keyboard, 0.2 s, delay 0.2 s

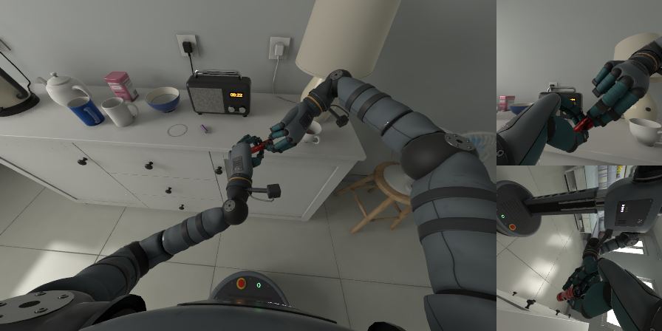R 68 352 357, -69 68 24, -29 4 -96, 19, tips 15 29 125, 24 63 126, 6 62 125, -10 42 57, -22 42 52. L 34 378 361, 48 46 75, 39 66 -65, 16, tips 16 -31 124, 23 -62 126, 6 -61 125, -10 -43 56, -22 -41 51. Camera 468, 0 79 61, 100 0 0

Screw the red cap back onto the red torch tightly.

R> d1 f1 s1 k12 e11 j4 x15 thumb 0 1 -1 little 0 -1 1 L> d1 f1 i5 q6 l2 x15
